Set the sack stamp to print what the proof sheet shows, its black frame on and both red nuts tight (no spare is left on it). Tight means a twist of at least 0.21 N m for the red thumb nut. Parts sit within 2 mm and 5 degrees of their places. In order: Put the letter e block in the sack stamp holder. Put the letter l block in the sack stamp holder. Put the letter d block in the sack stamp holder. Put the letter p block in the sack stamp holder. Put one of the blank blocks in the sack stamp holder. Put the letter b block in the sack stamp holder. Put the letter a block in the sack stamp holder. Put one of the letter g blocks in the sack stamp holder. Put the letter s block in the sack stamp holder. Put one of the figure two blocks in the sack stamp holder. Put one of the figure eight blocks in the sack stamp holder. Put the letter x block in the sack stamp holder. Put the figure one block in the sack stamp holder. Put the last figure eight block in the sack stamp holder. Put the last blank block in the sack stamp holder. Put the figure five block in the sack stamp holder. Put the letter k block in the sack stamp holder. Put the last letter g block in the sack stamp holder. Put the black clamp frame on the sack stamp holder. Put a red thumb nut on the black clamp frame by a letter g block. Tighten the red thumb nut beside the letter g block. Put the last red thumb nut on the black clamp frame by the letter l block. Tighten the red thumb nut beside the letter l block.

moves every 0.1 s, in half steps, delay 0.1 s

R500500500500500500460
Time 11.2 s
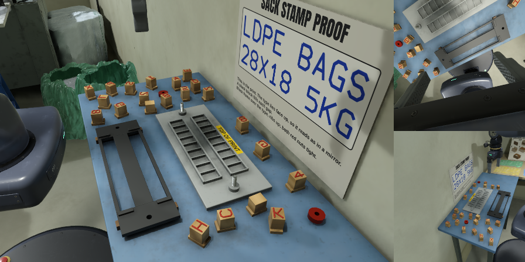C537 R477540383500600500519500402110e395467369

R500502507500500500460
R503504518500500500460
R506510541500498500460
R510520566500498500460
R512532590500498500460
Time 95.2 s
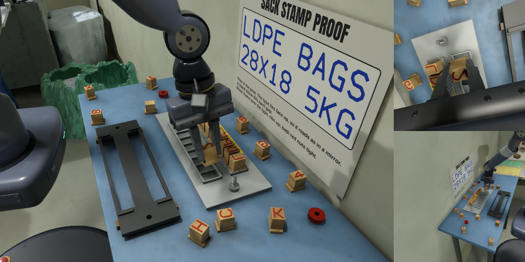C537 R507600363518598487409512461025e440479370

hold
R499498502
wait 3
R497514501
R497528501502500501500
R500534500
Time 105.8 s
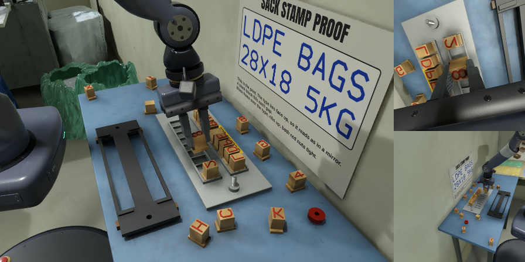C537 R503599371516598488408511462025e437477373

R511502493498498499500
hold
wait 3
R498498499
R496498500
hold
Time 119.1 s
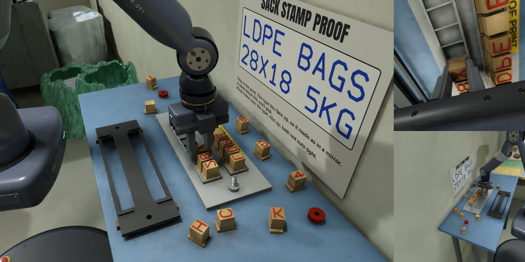C537 R502611375502600499592499538027e450485373

hold
R498498499
R498484499
R497470498
R498460499
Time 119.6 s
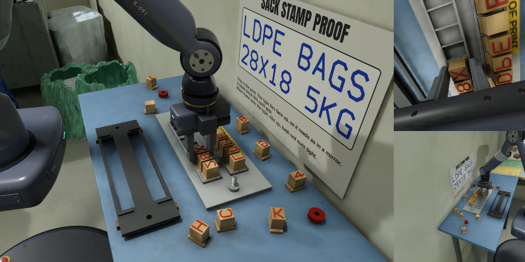C537 R502610375500600500592500538035e449485372

R497458501500500500504
R494466510500504500500
R487482525500510500497
R478492550500516500500
R467496571500524500500
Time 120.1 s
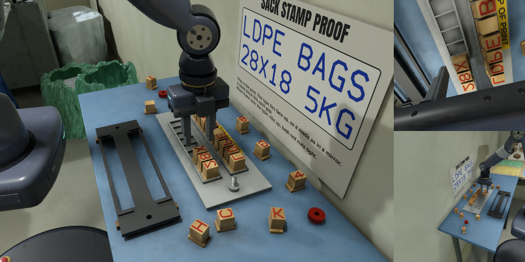C537 R501601378500600500594500535036e443481373

R459496589500530500500
R456496602500534500500
R455498608502536501500
R455500608502538501500
R453500607502538501500
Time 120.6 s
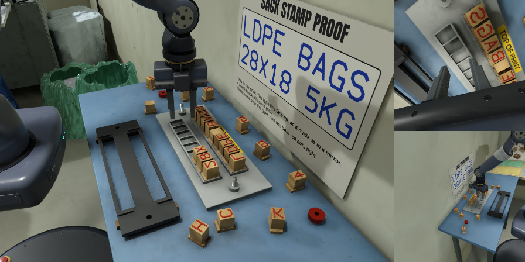C537 R491600402500600499600500508036e437479384

R453496607502536501500
R455496608502536501500
R455500611502536501500
R454500610502536501500
R452500609502538501500
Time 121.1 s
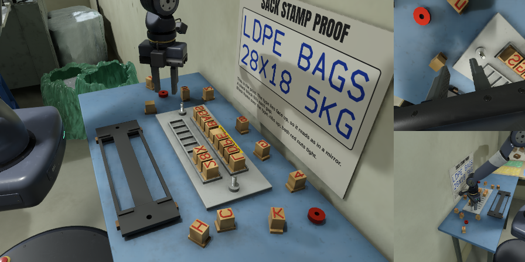C537 R479600432500600499596500474036e432480397

R451502610501538498500
R453504607501536498500
R462510589502530501500
R473514570502524501500
R482512545502516501500
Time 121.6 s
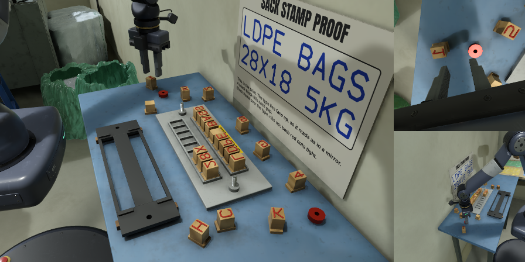C537 R466601460500600499583499444036e428485412

R487508530502510501500
R495504513
hold
hold
hold
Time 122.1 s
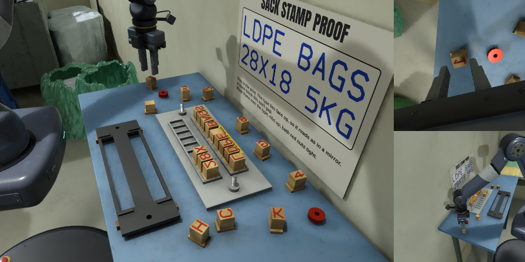C537 R464604468500600499578500437036e428488417

hold
hold
R499498497
R500498496
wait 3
R500510500
R499524502
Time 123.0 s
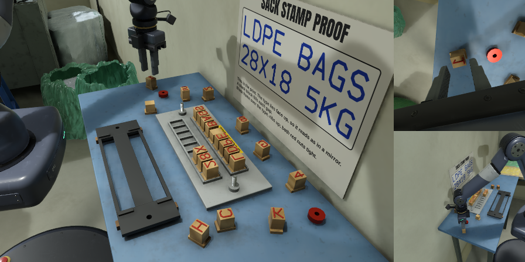C537 R464604467500600500578500437036e428488416

R499536502
R498538499
R499530497
R499520497501500498478
hold
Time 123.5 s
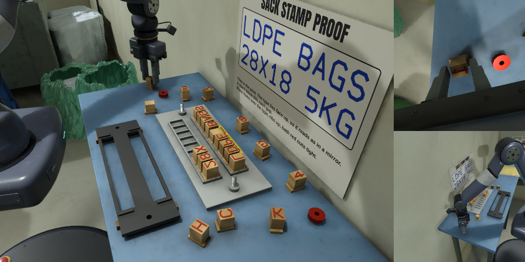C537 R464612468500600500578500437036e431492420

hold
hold
hold
R498486499
R499472497
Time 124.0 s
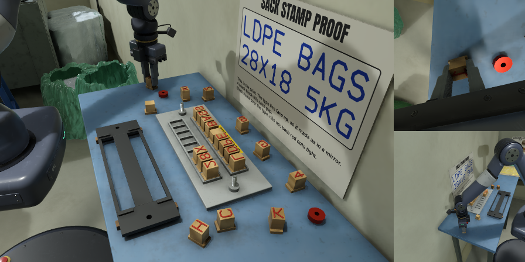C537 R464613468500600500578500437025e431492421

R499456497
R500444496500502500500
R504446486502508501500
R511456469502518501500
R522470443503536499500
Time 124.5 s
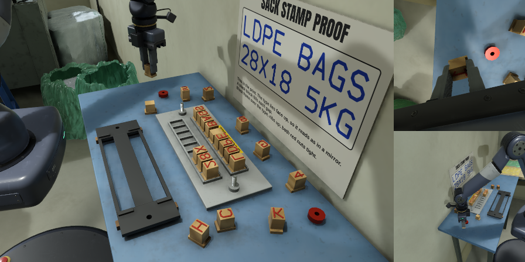C537 R465601466500600501575500434025e428486415

R533480420505554499500
R544490398506568497500
R547498389506576494500
R547502381506580494500
R545502380504580493500
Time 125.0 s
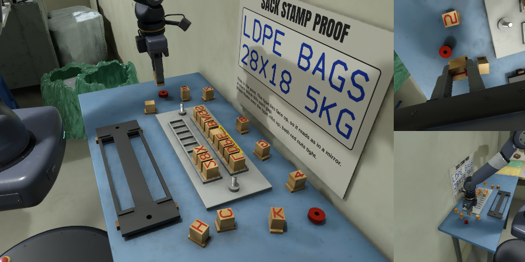C537 R475598441505600505526504403025e428479400

R544502382502580492500
R546500383502580492500
R547498381501580491500
R548496384499580490500
R549496382499580490500
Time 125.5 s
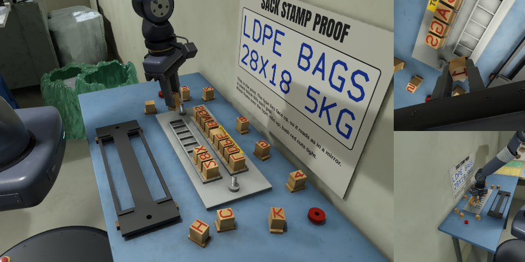C537 R487598410514599501453507412025e429476387

R549498382498578492500
R541500403495566492500
R533502424495554492500
R522504448496536495500
R513504470498520499500
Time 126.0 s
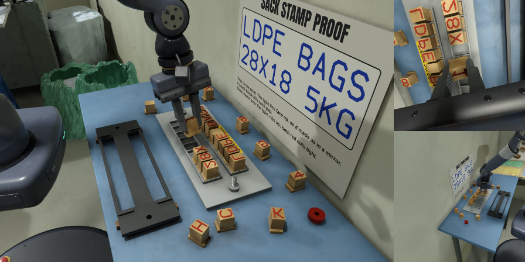C537 R498598384518598489411511455025e434476378

R505500487498510499500
hold
hold
R501500498
R501502498
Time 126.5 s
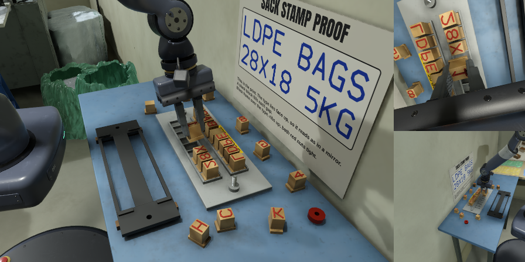C537 R499599381518598487409511461025e435477378

R499516502
R498530503
R502536501502500501500
R503532499
R503524499
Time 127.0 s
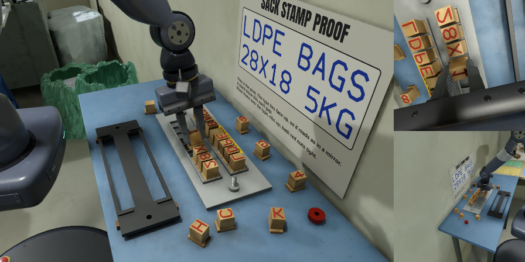C537 R500605382517598488409511461025e440479379

R500516500
R497508501
R493504500502500501500
R497506498507500511500
R500508496516500521500
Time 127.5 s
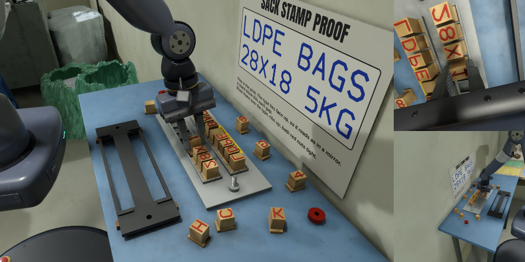C537 R500608382516598489408510461025e443481379

R501506498513500517500
hold
hold
R500502500506500506500
R501504498511500513515
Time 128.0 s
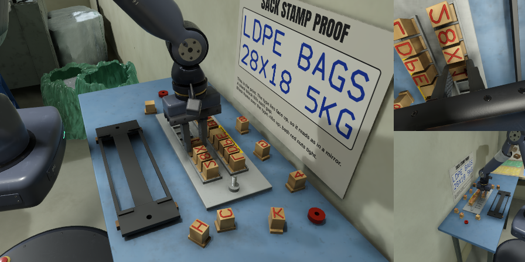C537 R500610381506600496408504462025e446483377

R500504500508500510510
hold
hold
hold
hold
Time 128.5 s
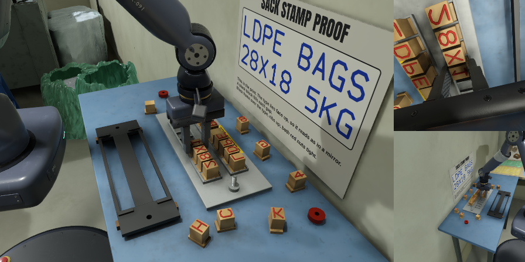C537 R500610381500600500408500462035e449485375

R499498497
R499486497
R498474499
R498462499
R500458500500498500504
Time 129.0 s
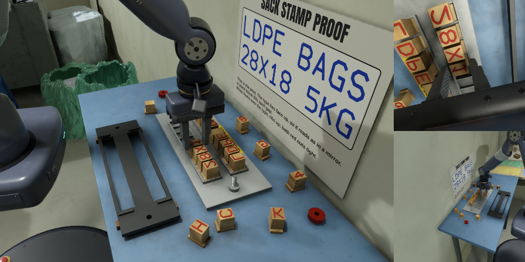C537 R500607381501600500408501462035e447483375

R506468506499490502500
R513480513497480501497
R524492521497460498500
R536498530496442495500
R546500541494426494500
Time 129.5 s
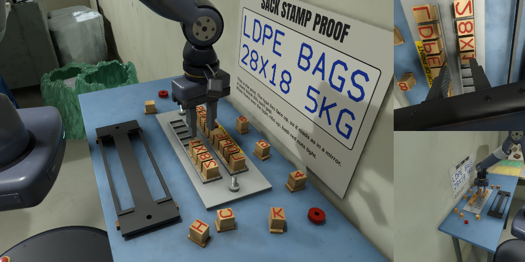C537 R504601385501600498419500442036e444482376

R555500549493416491500
R557500552493412491500
R557498552496412491500
R556502554499412490500
R554508555502414489500
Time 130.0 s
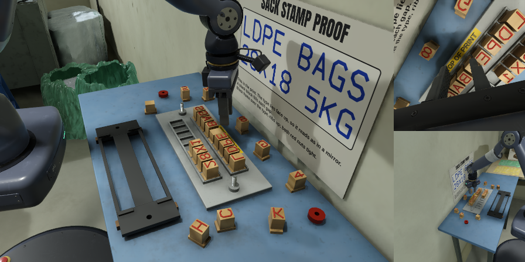C537 R519601398511599498484500401036e450487383

R545512545501426491500
R536512533501440494500
R523508520503460495500
R512504514502478497500
R506500506501490498500
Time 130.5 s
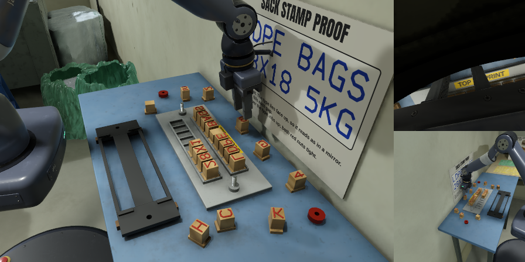C537 R529604408516599507539500408036e456493386

hold
hold
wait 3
R496498500
hold
hold
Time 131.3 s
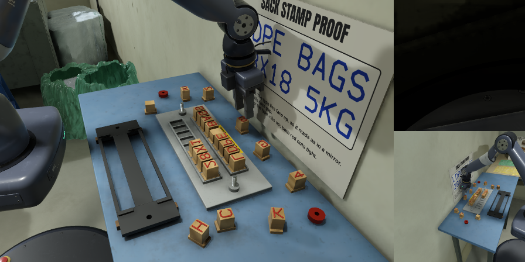C537 R530604409516599507541500409036e457493387

hold
R498510499
R499522497
R498534496
R498536496
R499530497
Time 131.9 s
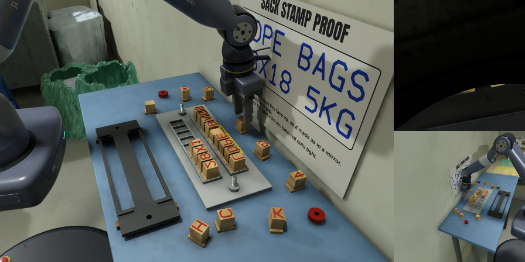C537 R530609409515599507541500409036e459495387

R499518497501500498478
R498508499
hold
hold
R498496499
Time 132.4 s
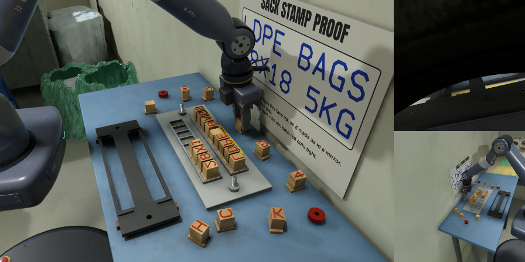C537 R530613409516598507541500409025e461498388

R498486499
R498472499
R498456499
R499446497499498502500
R494448494497490501500
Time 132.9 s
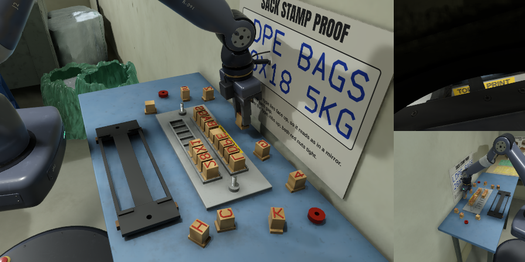C537 R530608409516598508541500409025e458495387

R487458490497480501500
R472470481496462502500
R458482473494444503500
R446490466489428503500
R439496462487420502500
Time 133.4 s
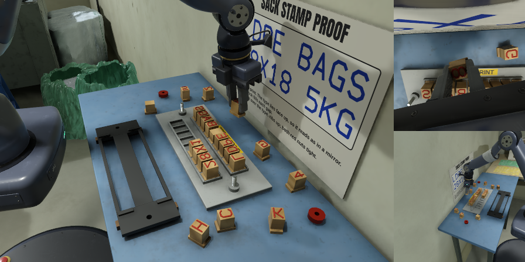C537 R524598405512599508565498424025e452488384

R434498459488416500500
R434500459489416498500
R432502458488414497500
R437502458489418496500
R443502462491428495500
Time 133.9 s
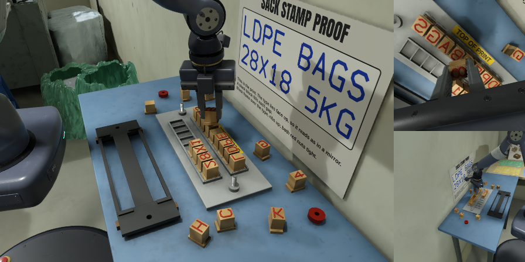C537 R507598394508600505599492492025e443481379

R456504469494444494500
R469502482495462497500
R483500490497478498500
R493500496498490499500
hold
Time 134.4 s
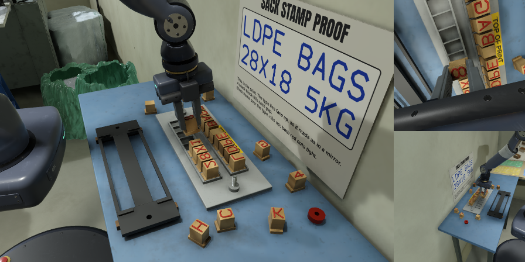C537 R497599388511599503592489538025e436477376

hold
hold
R498514499
R501530498498500499500
R501536498
R501530498
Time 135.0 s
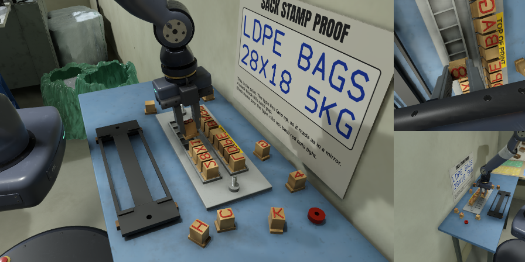C537 R497602387511599503592489539025e438478377

R501522498
R498514499
R496508500
R495504501502500501500
R498504499509500512500
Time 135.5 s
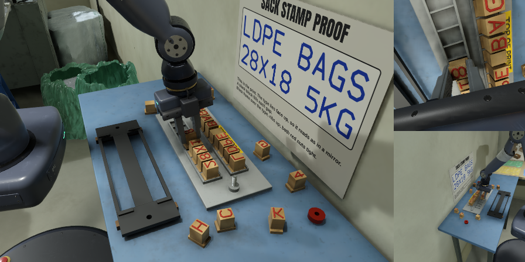C537 R497608387511599502591489539025e442481378

R500506496516500521500
R500506496511500516500
hold
hold
hold
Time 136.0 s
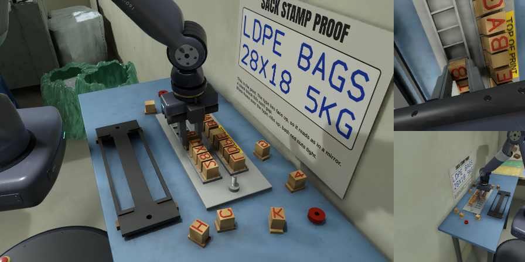C537 R497609387501599510592495538025e446483375

R500504500507498509500
R500506500511498513515
R501504498507500511510
hold
hold
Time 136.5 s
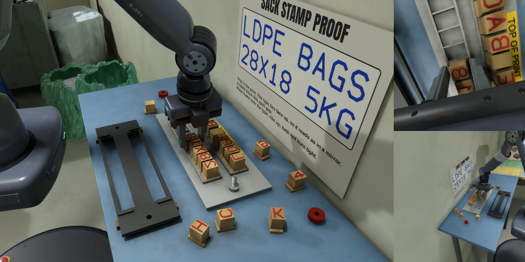C537 R497610387494599515592500538035e450485374

hold
R498486499
R498472499
R498462499
R499460502500500500504
R491468511500502500500
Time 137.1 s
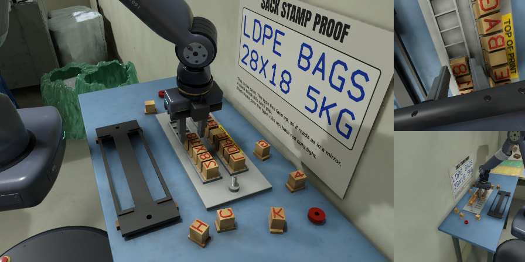C537 R497605387494599515592500538035e446483374

R482480522498504499497
R468490546497506498500
R455494569492508498500
R438498589490512497500
R428500599490514497500
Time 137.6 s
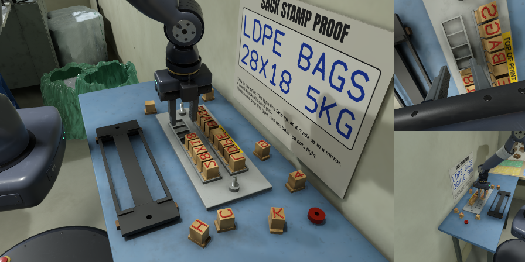C537 R491600397496599512594500534036e439479379

R425504604490514497500
R430506603490512497500
R438508589492512498500
R449510570494510499500
R466510545497506501500
